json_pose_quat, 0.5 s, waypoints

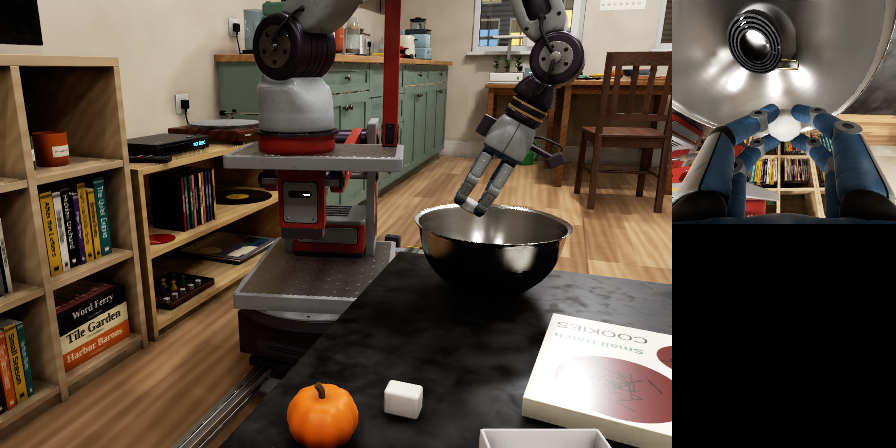R 531 337 615, -7 -44 -89, 98 -17 0, 12, tips 20 -12 145, 18 16 145, -18 14 145, -18 -13 145. Base. Camera 1446 229 827, -95 -12 -27, -13 99 0
{"arm": {"position": [0.531, 0.337, 0.615], "rotation": [0.149, 0.746, 0.626, -0.174], "gripper": 0.012, "thumb": [0.020, -0.012, 0.145], "index": [0.018, 0.016, 0.145], "middle": [-0.018, 0.014, 0.145], "ring": [-0.018, -0.013, 0.145]}, "base": [0.000, 0.000, 0.000]}

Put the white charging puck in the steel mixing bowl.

{"arm": {"position": [0.501, 0.327, 0.557], "rotation": [0.175, 0.737, 0.618, -0.208], "gripper": 0.000, "thumb": [0.016, 0.008, 0.135], "index": [0.023, -0.016, 0.127], "middle": [-0.013, -0.014, 0.130], "ring": [-0.013, 0.016, 0.129]}}
